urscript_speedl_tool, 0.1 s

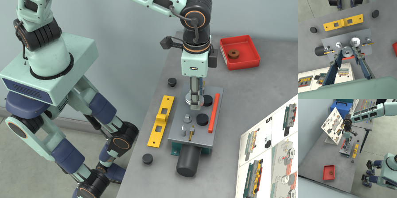R 62 725 646, 1 100 -1, 23 0 97, 39. Camera 862, -7 74 67, 100 10 0

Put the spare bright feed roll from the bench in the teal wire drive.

speedl(in_tool([0.067, -0.113, 0.028, 0.03, -0.01, 0.16]), a=5)
rq_move(201)
